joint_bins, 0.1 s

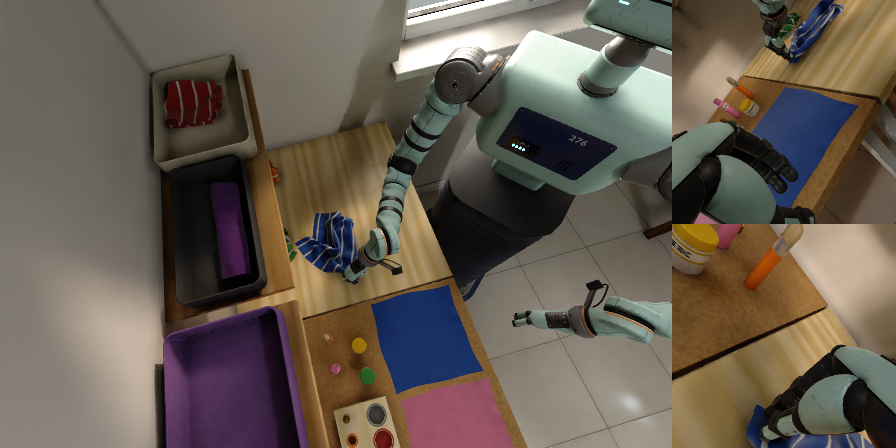R joints 19 13 -15 96 19 -96 75, 500 -224 33, 0 0 -100, 90 -43 0, 0, tips 11 32 106, 16 43 106, 4 44 106. L joints 23 70 -36 130 80 -61 18, 357 200 142, 0 0 -100, -58 82 0, 24, tips 12 -21 105, 18 -58 106, 3 -58 106. Torso joints 299. Base. Camera 669 -94 955, -28 -29 -92, -59 80 -7

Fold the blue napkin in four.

128 128 125 126 126 129 133 0 128 128 128 128 128 128 128 128 128 128 128 128 128 128 128 128 75 128 128 128 128 128 128 128 128 128 128 128 128 128
